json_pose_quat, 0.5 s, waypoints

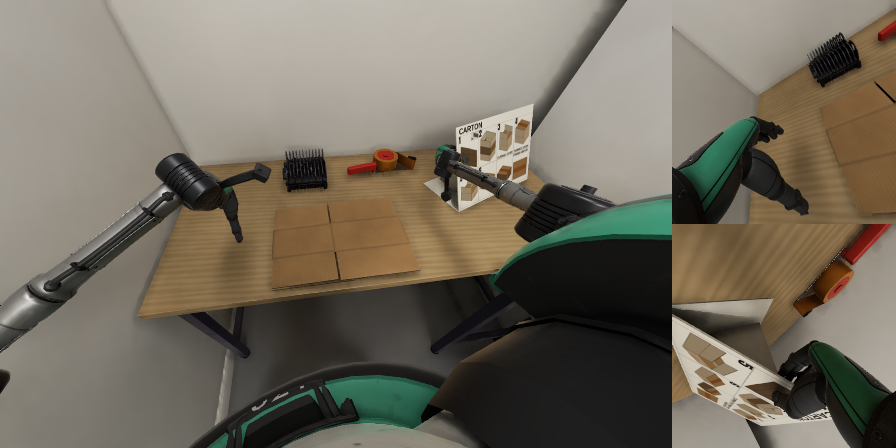R 549 -708 967, 5 -99 -12, 86 10 -50, 15, tips 15 29 124, 21 58 124, 5 61 124, -12 61 121, -28 62 110. L 507 46 1019, 0 0 -100, -100 0 0, 96, tips 15 12 123, 21 -106 124, 4 -106 125, -13 -107 122, -28 -104 102. Base. Camera 82 -31 1426, 60 -26 -76, -39 -92 1
{"right": {"position": [0.549, -0.708, 0.967], "rotation": [0.343, 0.358, 0.658, -0.567], "gripper": 0.015, "thumb": [0.015, 0.029, 0.124], "index": [0.021, 0.058, 0.124], "middle": [0.005, 0.061, 0.124], "ring": [-0.012, 0.061, 0.121], "little": [-0.028, 0.062, 0.110]}, "left": {"position": [0.507, 0.046, 1.019], "rotation": [0.000, 0.707, -0.707, 0.000], "gripper": 0.096, "thumb": [0.015, 0.012, 0.123], "index": [0.021, -0.106, 0.124], "middle": [0.004, -0.106, 0.125], "ring": [-0.013, -0.107, 0.122], "little": [-0.028, -0.104, 0.102]}, "base": [0.000, 0.000, 0.000]}

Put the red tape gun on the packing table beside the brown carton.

{"right": {"rotation": [0.346, 0.358, 0.658, -0.565], "gripper": 0.041, "thumb": [0.015, 0.019, 0.124], "index": [0.021, 0.075, 0.125], "middle": [0.004, 0.074, 0.125], "ring": [-0.012, 0.075, 0.122], "little": [-0.028, 0.077, 0.109]}, "left": {"position": [0.506, 0.046, 1.020]}}
